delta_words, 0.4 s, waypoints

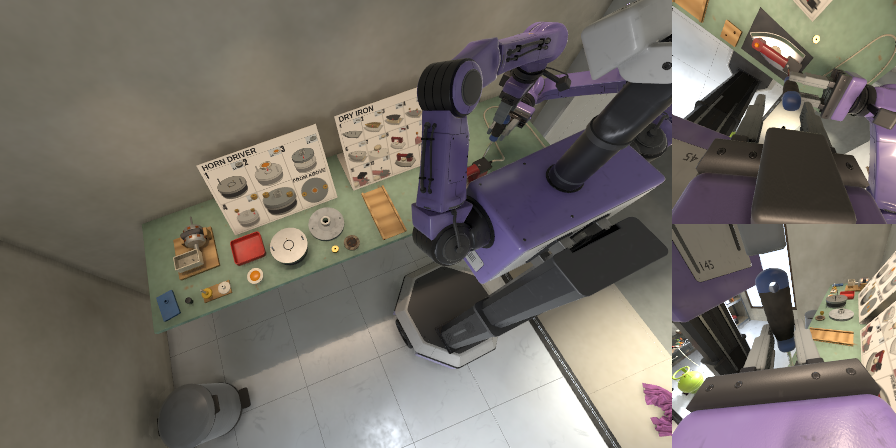R 428 827 684, -68 6 -73, -74 0 68, 30. L 414 729 673, -1 100 0, 68 1 74, 51. Base. Camera 1108, -8 90 43, 100 9 0

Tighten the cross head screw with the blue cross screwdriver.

R left 1 near 1 tipaway 0 close 30 L right 9 down 2 away 4 ccw 1 tipright 1 B500500500
